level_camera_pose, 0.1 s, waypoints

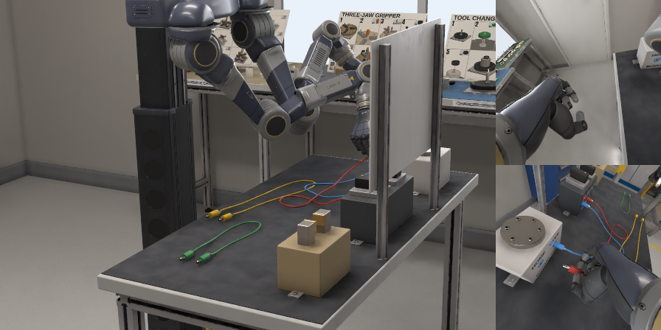R 339 613 2129, 33 94 -4, -47 12 -87, 2, tips 19 35 105, 20 57 108, 7 45 63, -10 44 55, -22 42 51. L 336 517 2407, -1 97 -26, -100 0 3, 10, tips 17 -29 107, 18 -65 108, 6 -43 74, -10 -40 66, -21 -39 59. Base. Camera 1519, -1 28 96, 100 3 0
R585653782533594496453512413002t500500500i500500500m500500500r500500500l500500500 L584629852499597474400500503010t500500500i500500500m500500500r500500500l500500500 B500500500

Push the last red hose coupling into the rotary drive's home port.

R594658780529596497448513416001t502517491i502483489m500500499l501499501 L584629852499597474400500503011t499500500r500500499l500500499 B500501500
